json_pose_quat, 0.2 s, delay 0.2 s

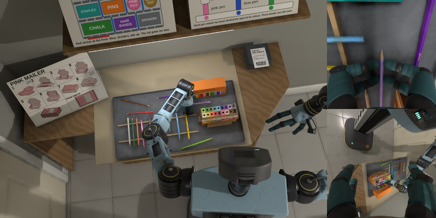R 319 -188 374, -23 55 -80, -12 80 59, 112, tips 19 -66 131, 19 66 131, -19 66 131, -19 -66 131. L 560 214 -2, -1 1 -100, 99 16 0, 8, tips 19 12 109, 19 -12 109, -19 -12 109, -19 12 109. Base. Camera -169 115 1729, 38 12 -92, 6 -99 -10
{"right": {"position": [0.319, -0.188, 0.374], "rotation": [0.090, 0.094, -0.944, -0.302], "gripper": 0.112, "thumb": [0.019, -0.066, 0.131], "index": [0.019, 0.066, 0.131], "middle": [-0.019, 0.066, 0.131], "ring": [-0.019, -0.066, 0.131]}, "left": {"position": [0.560, 0.214, -0.002], "rotation": [0.005, -0.649, -0.760, -0.001], "gripper": 0.008, "thumb": [0.019, 0.012, 0.109], "index": [0.019, -0.012, 0.109], "middle": [-0.019, -0.012, 0.109], "ring": [-0.019, 0.012, 0.109]}, "base": [0.000, 0.000, 0.000]}

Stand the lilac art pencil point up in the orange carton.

{"left": {"position": [0.560, 0.214, -0.003], "rotation": [0.004, -0.649, -0.760, -0.001], "gripper": 0.000, "thumb": [0.019, 0.006, 0.109], "index": [0.019, -0.007, 0.109], "middle": [-0.019, -0.007, 0.109], "ring": [-0.019, 0.007, 0.109]}}
